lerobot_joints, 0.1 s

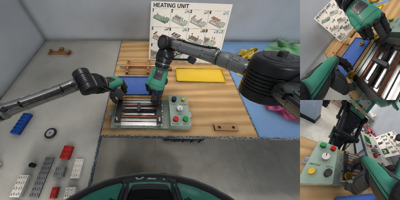R joints 75 13 -91 53 112 -93 -118, 458 -40 867, 0 -1 -100, -91 41 0, 37, tips 15 21 124, 24 73 125, 7 72 125, -10 40 61, -22 40 55. L joints 46 54 -67 114 37 -55 39, 460 136 866, -1 1 -100, -91 41 1, 37, tips 15 -20 124, 24 -72 125, 6 -73 125, -10 -41 61, -22 -40 55. Torso joints 317. Base. Head 0 52. Camera 99 0 1362, 57 0 -82, 0 -100 0
{"right_j1.pos": 75.4, "right_j2.pos": 12.6, "right_j3.pos": -90.9, "right_j4.pos": 52.5, "right_j5.pos": 111.8, "right_j6.pos": -92.7, "right_j7.pos": -117.6, "right_grip.pos": 39, "right_thumb_x.pos": 14.8, "right_thumb_y.pos": 20.8, "right_thumb_z.pos": 124.1, "right_index_x.pos": 23.6, "right_index_y.pos": 73.4, "right_index_z.pos": 125.1, "right_middle_x.pos": 6.5, "right_middle_y.pos": 72.3, "right_middle_z.pos": 125.1, "right_ring_x.pos": -10.1, "right_ring_y.pos": 39.9, "right_ring_z.pos": 60.9, "right_little_x.pos": -21.7, "right_little_y.pos": 40.1, "right_little_z.pos": 55.3, "left_j1.pos": 46.2, "left_j2.pos": 54.5, "left_j3.pos": -67.2, "left_j4.pos": 113.8, "left_j5.pos": 37.4, "left_j6.pos": -54.9, "left_j7.pos": 38.7, "left_grip.pos": 39, "left_thumb_x.pos": 15.3, "left_thumb_y.pos": -20.1, "left_thumb_z.pos": 124.3, "left_index_x.pos": 24.2, "left_index_y.pos": -72.1, "left_index_z.pos": 125.2, "left_middle_x.pos": 6.0, "left_middle_y.pos": -73.0, "left_middle_z.pos": 125.0, "left_ring_x.pos": -10.0, "left_ring_y.pos": -41.0, "left_ring_z.pos": 61.2, "left_little_x.pos": -21.7, "left_little_y.pos": -40.0, "left_little_z.pos": 55.3, "t1.pos": 316.9, "forward.pos": 0.0, "left.pos": 0.0, "turn_left.pos": 0.0, "pan.pos": -0.1, "tilt.pos": 52.1}

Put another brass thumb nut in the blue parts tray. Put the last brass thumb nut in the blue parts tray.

{"right_j1.pos": 73.8, "right_j2.pos": 21.9, "right_j3.pos": -89.2, "right_j4.pos": 63.8, "right_j5.pos": 114.3, "right_j6.pos": -79.9, "right_j7.pos": -99.2, "right_grip.pos": 39, "right_thumb_x.pos": 14.8, "right_thumb_y.pos": 20.3, "right_thumb_z.pos": 124.1, "right_index_x.pos": 23.5, "right_index_y.pos": 73.0, "right_index_z.pos": 125.1, "right_middle_x.pos": 6.5, "right_middle_y.pos": 72.3, "right_middle_z.pos": 125.0, "right_ring_x.pos": -10.3, "right_ring_y.pos": 40.2, "right_ring_z.pos": 62.3, "right_little_x.pos": -21.2, "right_little_y.pos": 39.9, "right_little_z.pos": 56.8, "left_j1.pos": 53.3, "left_j2.pos": 56.9, "left_j3.pos": -72.8, "left_j4.pos": 108.2, "left_j5.pos": 60.8, "left_j6.pos": -44.2, "left_j7.pos": 6.3, "left_grip.pos": 39, "left_thumb_x.pos": 15.3, "left_thumb_y.pos": -20.6, "left_thumb_z.pos": 124.3, "left_index_x.pos": 24.2, "left_index_y.pos": -72.3, "left_index_z.pos": 125.2, "left_middle_x.pos": 5.9, "left_middle_y.pos": -73.3, "left_middle_z.pos": 125.0, "left_ring_x.pos": -10.1, "left_ring_y.pos": -40.6, "left_ring_z.pos": 63.1, "left_little_x.pos": -21.2, "left_little_y.pos": -39.9, "left_little_z.pos": 56.7, "t1.pos": 317.8, "forward.pos": 0.0, "left.pos": 0.0, "turn_left.pos": 0.0, "pan.pos": -0.1, "tilt.pos": 52.0}
